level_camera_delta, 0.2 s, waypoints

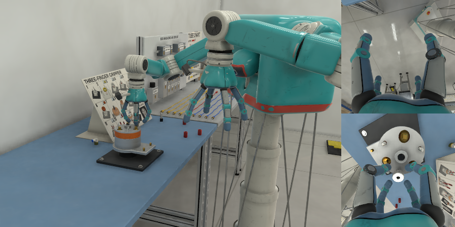R -119 390 1319, 1 100 0, -4 0 100, 44, tips 0 -29 123, 28 0 123, 0 28 123, -29 0 123. L 117 232 826, 0 100 0, -22 0 97, 126, tips 0 73 123, 73 0 123, 0 -73 123, -73 0 123. Base. Camera 536, 1 26 96, 100 -3 0

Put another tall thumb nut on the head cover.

R500488500500499500499t500501499i501500500m500500500r500500499 L500500500500500500500 B499500500
